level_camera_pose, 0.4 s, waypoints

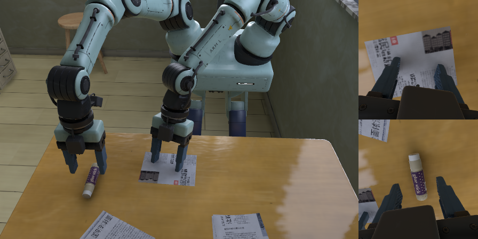R -216 549 486, 0 100 -8, -100 0 4, 60. L -30 593 543, -14 94 -30, -90 0 44, 60. Camera 609, 0 64 77, 100 0 0
R446637372500600492400500504060 L492648386486594470410500544060

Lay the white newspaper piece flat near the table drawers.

R446637371500600492400500504060 L493649387486595472410500544060
